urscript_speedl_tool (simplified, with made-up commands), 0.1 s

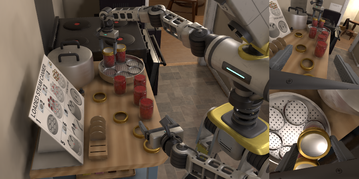R -139 763 1424, 0 100 2, -92 -1 40, 70. L 78 713 789, -32 18 93, 94 0 33, 94. Base. Camera 891, 0 59 81, 100 -1 0

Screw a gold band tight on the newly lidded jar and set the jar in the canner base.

right: speedl(in_tool([-0.007, 0.001, 0.010, 0.00, 0.00, 0.00]), a=5)
right: rq_move(120)
left: speedl(in_tool([0.000, 0.000, 0.000, 0.00, 0.00, 0.00]), a=5)
left: rq_move(38)
set_base([0.000, 0.000, 0.00])
